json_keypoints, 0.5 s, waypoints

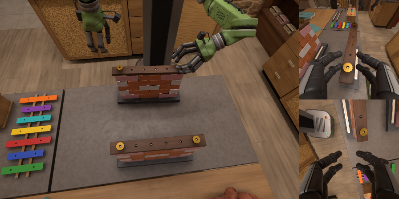R 560 -149 333, 0 0 -100, 99 12 0, 34, tips 19 -25 147, 18 25 146, -18 26 147, -18 -26 147. L 538 158 282, 31 -77 -56, -93 -37 0, 35, tips 18 25 146, 18 -25 147, -18 -25 147, -18 26 147. Base. Camera 999 124 782, -47 -8 -88, -21 98 2
{"right": {"points": [560.0, -149.1, 452.8, 533.2, -152.2, 332.8, 587.1, -145.8, 332.8], "thumb": [18.8, -25.1, 147.1], "index": [18.4, 25.2, 146.5], "middle": [-18.4, 25.9, 146.5], "ring": [-18.4, -26.1, 146.5]}, "left": {"points": [500.8, 250.2, 349.3, 512.3, 148.1, 281.7, 562.9, 168.3, 281.7], "thumb": [18.3, 25.3, 146.4], "index": [18.4, -25.2, 146.6], "middle": [-18.4, -25.3, 146.9], "ring": [-18.4, 26.1, 146.6]}, "base": [0.0, 0.0, 0.000]}

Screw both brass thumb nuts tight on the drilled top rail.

{"right": {"points": [600.5, -97.8, 424.7, 573.0, -103.6, 304.7, 627.9, -91.8, 304.7], "thumb": [18.8, -26.1, 146.1], "index": [18.4, 25.5, 146.5], "middle": [-18.4, 26.9, 146.5], "ring": [-18.4, -26.6, 146.6]}, "left": {"points": [502.3, 253.5, 388.6, 509.0, 160.0, 308.5, 561.4, 181.1, 308.2], "thumb": [18.3, 26.3, 146.4], "index": [18.4, -26.2, 146.6], "middle": [-18.4, -26.3, 146.9], "ring": [-18.4, 25.8, 146.5]}, "base": [-0.2, -0.1, 0.000]}
